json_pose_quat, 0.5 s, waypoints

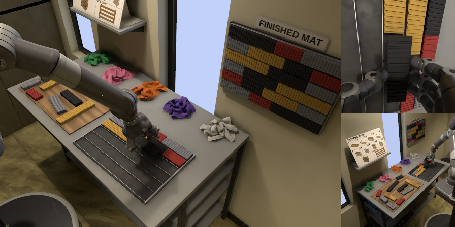R 647 -244 75, 28 8 -96, 92 25 29, 38, tips 0 -31 175, 30 30 178, 0 30 178, -30 30 178. Base. Camera 292 -976 955, 42 62 -66, 83 -55 1
{"arm": {"position": [0.647, -0.244, 0.075], "rotation": [0.087, 0.600, 0.786, 0.119], "gripper": 0.038, "thumb": [0.000, -0.031, 0.175], "index": [0.030, 0.030, 0.178], "middle": [0.000, 0.030, 0.178], "ring": [-0.030, 0.030, 0.178]}, "base": [0.000, 0.000, 0.000]}

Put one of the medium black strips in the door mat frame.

{"arm": {"position": [0.647, -0.247, 0.067], "rotation": [0.091, 0.600, 0.786, 0.119], "gripper": 0.024, "thumb": [0.000, -0.010, 0.168], "index": [0.030, 0.018, 0.175], "middle": [0.000, 0.018, 0.175], "ring": [-0.030, 0.018, 0.175]}}
